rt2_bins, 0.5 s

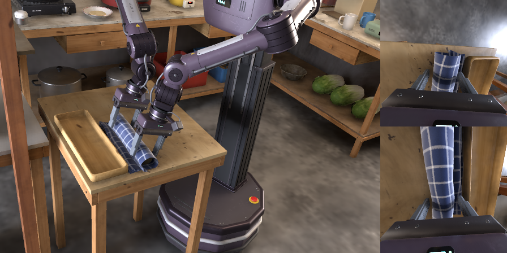R 529 -108 30, 29 -11 -95, 89 -33 31, 70. L 585 49 29, 29 -11 -95, 89 -33 31, 70. Camera 1340 706 774, -70 -47 -54, -61 78 12

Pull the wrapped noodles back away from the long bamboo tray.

0 128 128 128 128 128 128 111 128 128 128 128 128 128 107
